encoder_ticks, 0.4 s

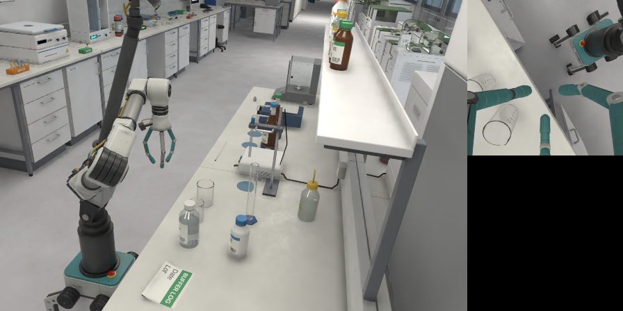R joints 150 38 -66 119 147 -110 -20, 375 -83 192, 0 0 -100, -50 87 0, 46, tips 0 -29 199, 25 14 200, -26 15 199. Torso joints 132. Base. Camera 878 -1300 890, -16 88 -45, 98 21 7
3759,2477,1298,3404,3723,800,1822,46,0,-29,199,25,14,200,-26,15,199,132,0,0,2048

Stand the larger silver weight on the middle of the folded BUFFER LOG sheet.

3759,2480,1298,3405,3723,800,1821,46,0,-29,199,25,14,200,-26,15,200,132,2,112,2049
